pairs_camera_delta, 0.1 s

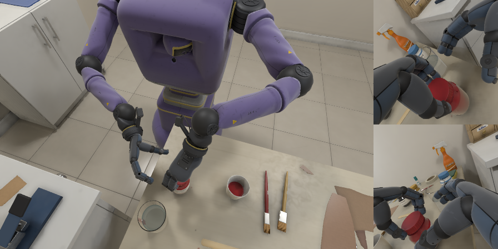R -90 123 572, 85 52 7, -42 75 -51, 83, tips 17 -10 104, 26 90 107, 7 90 107. L -23 152 562, 0 56 83, 57 -68 46, 44, tips 18 -10 106, 26 -69 107, 7 -70 107. Camera 649, 0 -56 -83

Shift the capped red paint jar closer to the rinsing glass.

R: position x=+0 y=+0 z=+0 thumb thumb_x=+0 thumb_y=+0 thumb_z=+1 index index_x=+0 index_y=+0 index_z=+0 middle middle_x=+0 middle_y=+0 middle_z=+0 | L: position x=+11 y=-3 z=-21 rotation rx=+0.0 ry=+0.0 rz=+0.0 grip=-14 thumb thumb_x=+2 thumb_y=-31 thumb_z=-7 index index_x=+0 index_y=+23 index_z=-7 middle middle_x=+0 middle_y=+13 middle_z=-3
